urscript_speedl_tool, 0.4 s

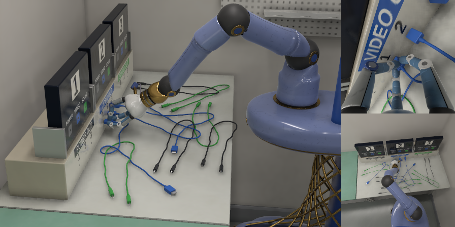R -203 798 1656, -81 56 14, 56 83 -9, 8, tips 0 -5 140, 15 3 144, -16 3 144. Base. Camera 1645, 0 42 91, 100 -1 0

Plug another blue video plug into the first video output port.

speedl(in_tool([0.001, 0.001, 0.000, 0.00, 0.00, 0.00]), a=5)
rq_move(255)
set_thumb([0.000, 0.000, 0.000])
set_index([-0.003, 0.001, -0.004])
set_middle([0.000, 0.000, 0.000])
set_base([0.000, 0.000, 0.000])
